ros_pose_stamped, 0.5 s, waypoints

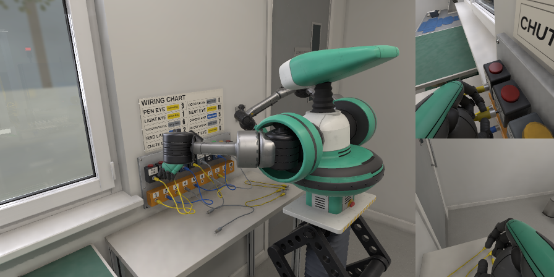R 447 -197 282, 44 -30 -85, -57 -82 0, 10, tips 17 29 106, 17 65 108, 6 43 74, -10 40 66, -21 39 59. L 577 271 196, 44 -6 -89, 5 -99 10, 2, tips 16 -34 106, 19 -57 108, 7 -45 63, -10 -43 56, -22 -42 51. Base. Camera -371 810 666, 74 -61 -27, -65 -76 -5
right_pose: {position: {x: 0.4468, y: -0.1972, z: 0.2822}, orientation: {x: 0.917, y: -0.285, z: 0.266, w: 0.081}}
right_gripper: {position: 0.0104}
right_thumb: {thumb_x: 0.0172, thumb_y: 0.0290, thumb_z: 0.1062}
right_index: {index_x: 0.0174, index_y: 0.0653, index_z: 0.1078}
right_middle: {middle_x: 0.0063, middle_y: 0.0435, middle_z: 0.0742}
right_ring: {ring_x: -0.0100, ring_y: 0.0400, ring_z: 0.0661}
right_little: {little_x: -0.0209, little_y: 0.0395, little_z: 0.0591}
left_pose: {position: {x: 0.5766, y: 0.2711, z: 0.1963}, orientation: {x: 0.972, y: 0.037, z: 0.226, w: 0.042}}
left_gripper: {position: 0.0019}
left_thumb: {thumb_x: 0.0163, thumb_y: -0.0344, thumb_z: 0.1058}
left_index: {index_x: 0.0194, index_y: -0.0572, index_z: 0.1080}
left_middle: {middle_x: 0.0066, middle_y: -0.0453, middle_z: 0.0627}
left_ring: {ring_x: -0.0099, ring_y: -0.0432, ring_z: 0.0556}
left_little: {little_x: -0.0218, little_y: -0.0418, little_z: 0.0505}
base: {forward: 0.0000, left: 0.0000, turn_left: 0.000}

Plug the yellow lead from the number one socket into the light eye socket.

right_pose: {position: {x: 0.4476, y: -0.1974, z: 0.2818}, orientation: {x: 0.918, y: -0.285, z: 0.265, w: 0.081}}
right_gripper: {position: 0.0107}
right_thumb: {thumb_x: 0.0172, thumb_y: 0.0286, thumb_z: 0.1065}
right_index: {index_x: 0.0171, index_y: 0.0657, index_z: 0.1077}
right_middle: {middle_x: 0.0062, middle_y: 0.0436, middle_z: 0.0737}
right_ring: {ring_x: -0.0101, ring_y: 0.0400, ring_z: 0.0657}
right_little: {little_x: -0.0214, little_y: 0.0395, little_z: 0.0587}
left_pose: {position: {x: 0.5819, y: 0.2699, z: 0.1963}, orientation: {x: 0.972, y: 0.037, z: 0.226, w: 0.042}}
left_gripper: {position: 0.0000}
left_thumb: {thumb_x: 0.0207, thumb_y: -0.0567, thumb_z: 0.0925}
left_index: {index_x: 0.0234, index_y: -0.0362, index_z: 0.0929}
left_middle: {middle_x: 0.0066, middle_y: -0.0455, middle_z: 0.0624}
left_ring: {ring_x: -0.0099, ring_y: -0.0432, ring_z: 0.0554}
left_little: {little_x: -0.0218, little_y: -0.0418, little_z: 0.0516}
base: {forward: 0.0001, left: 0.0000, turn_left: 0.000}
